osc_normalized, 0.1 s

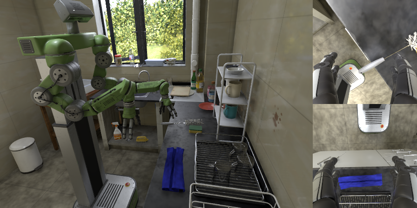R 366 -130 208, 0 0 -100, 0 100 0, 126, tips 18 -74 147, 18 74 147, -18 74 147, -18 -74 147. L 493 354 70, 13 2 -99, 81 -58 9, 126, tips 18 74 147, 18 -74 147, -18 -74 147, -18 74 147. Camera 715 -945 739, -22 89 -40, 98 21 -5

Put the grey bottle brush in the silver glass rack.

[0.000, 0.000, 0.000, 0.000, 0.000, 0.000, -1.00, 0.000, 0.000, 0.000, 0.000, 0.000, 0.000, 0.000, 0.000, 0.000, 0.000, 0.000, 0.000, 0.014, -0.028, -0.018, 0.014, 0.001, -0.192, -1.00, 0.000, 0.000, 0.000, 0.000, 0.000, 0.000, 0.000, 0.000, 0.000, 0.000, 0.000, 0.000]
